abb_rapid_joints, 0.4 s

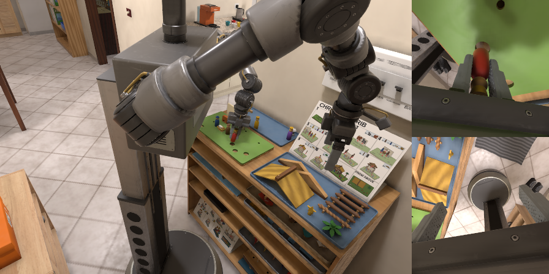R joints 133 -1 -136 98 -38 37 -165, 517 -60 410, 0 0 -100, -11 -99 0, 110. L joints 31 78 -79 123 -52 -21 39, 211 407 73, -12 -18 -98, 99 10 -14, 23. Torso joints 932. Base. Camera 295 -685 862, -17 79 -59, 97 24 4
T_ROB_R: MoveAbsJ [133.1,-1.4,-136.2,98.4,-37.9,36.7,-164.7], vmax, fine, tool0;
T_ROB_R: g_MoveTo 110.0;
T_ROB_L: MoveAbsJ [31.0,77.9,-79.2,123.3,-52.4,-20.7,39.2], vmax, fine, tool0;
T_ROB_L: g_MoveTo 23.3;
Set_torso [931.6];
Set_base [0.0,0.0,0.0];

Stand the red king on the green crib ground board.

T_ROB_L: MoveAbsJ [30.0,77.1,-79.5,121.9,-51.2,-21.1,38.1], vmax, fine, tool0;
T_ROB_L: g_MoveTo 0.0;
Set_base [0.0,0.1,0.0];
